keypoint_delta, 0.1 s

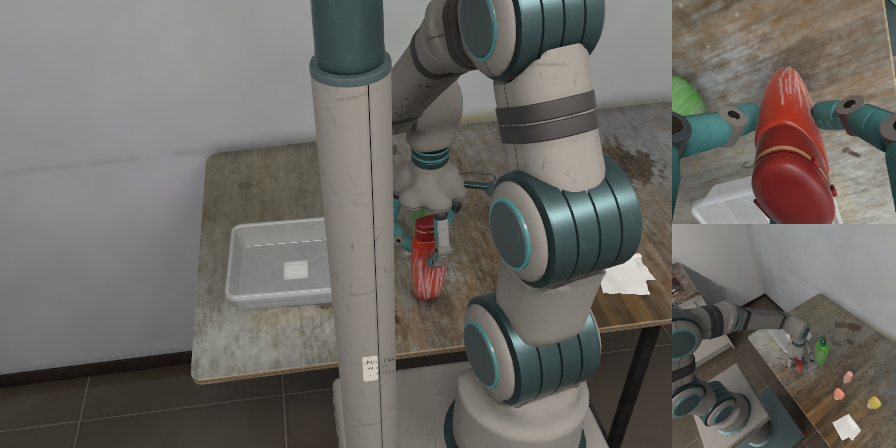R 109 786 907, 0 100 0, -71 0 -70, 41, tips 0 -29 178, 29 18 178, -25 14 176. Camera 902, -4 62 78, 100 6 0

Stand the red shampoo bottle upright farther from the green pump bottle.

R504472501489500489510500510t500511495i487489494m509496496
